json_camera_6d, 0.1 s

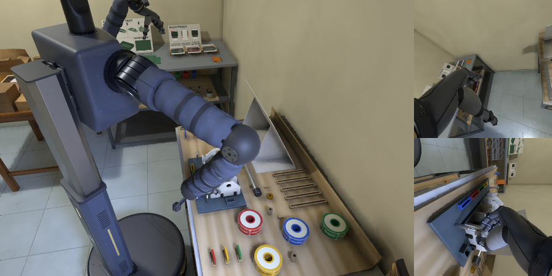R 36 202 1058, 67 43 61, -34 -55 76, 17, tips 15 31 124, 21 63 125, 4 63 125, -12 63 122, -27 65 110. L -265 -517 1319, 1 79 62, -67 46 -58, 96, tips 15 12 123, 21 -106 124, 4 -106 125, -13 -107 122, -28 -104 102. Base. Camera 891, -1 -79 -62
{"right": {"position": [0.036, 0.202, 1.058], "rotation": [-0.664, 0.714, 0.223, -0.336, -0.552, 0.763], "gripper": 0.017, "thumb": [0.015, 0.031, 0.124], "index": [0.021, 0.063, 0.125], "middle": [0.004, 0.063, 0.125], "ring": [-0.012, 0.063, 0.122], "little": [-0.027, 0.065, 0.110]}, "left": {"position": [-0.265, -0.517, 1.319], "rotation": [0.746, 0.409, -0.525, -0.666, 0.464, -0.584], "gripper": 0.096, "thumb": [0.015, 0.012, 0.123], "index": [0.021, -0.106, 0.124], "middle": [0.004, -0.106, 0.125], "ring": [-0.013, -0.107, 0.122], "little": [-0.028, -0.104, 0.102]}, "base": [0.000, 0.000, 0.000]}

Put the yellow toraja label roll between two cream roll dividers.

{"right": {"position": [0.025, 0.190, 1.044], "rotation": [-0.665, 0.713, 0.223, -0.336, -0.552, 0.763], "gripper": 0.017, "thumb": [0.014, 0.030, 0.124], "index": [0.021, 0.063, 0.125], "middle": [0.004, 0.063, 0.125], "ring": [-0.012, 0.063, 0.122], "little": [-0.027, 0.065, 0.110]}, "left": {"position": [-0.265, -0.517, 1.319], "rotation": [0.746, 0.409, -0.526, -0.666, 0.464, -0.584], "gripper": 0.096, "thumb": [0.015, 0.012, 0.123], "index": [0.021, -0.106, 0.124], "middle": [0.004, -0.106, 0.125], "ring": [-0.013, -0.107, 0.122], "little": [-0.028, -0.104, 0.102]}, "base": [0.000, 0.000, 0.000]}
